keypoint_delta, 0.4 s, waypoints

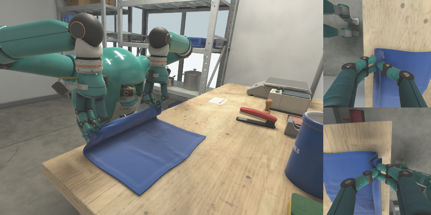R -165 221 424, 0 100 0, -81 0 59, 0, tips 0 -6 142, 12 7 144, -12 5 144. L -9 220 635, 0 100 0, 80 1 -59, 0, tips 0 8 143, 12 -8 145, -12 -7 145. Camera 1191, 2 34 94, 100 -7 0

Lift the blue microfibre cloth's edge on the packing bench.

R505501497496501503496500503t500520488i500483491m500485492 L505501497496499502496499502t500477486i500518491m500518491
